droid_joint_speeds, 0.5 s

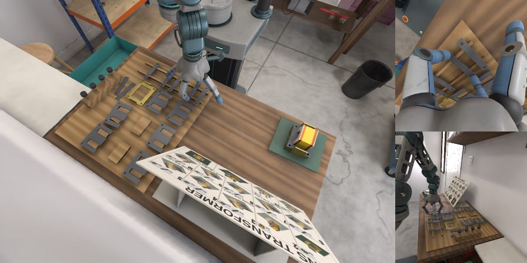R joints 44 -90 15 133 0 32 47, 377 92 37, 0 0 -100, 100 0 0, 72, tips 0 -44 157, 114 0 146, 0 47 158, -114 0 146. Torso joints 589. Base. Camera 758 335 617, -37 -21 -91, -51 86 1

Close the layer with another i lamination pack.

[-0.19, 0.00, -0.13, -0.17, 0.00, 0.30, 0.19, 0.64, 0.000, 0.000, 0.000, -0.016, 0.000, 0.010, 0.000, 0.000, 0.000, 0.016, 0.000, 0.010, 0.000, 0.000, 0.000, 0.000]
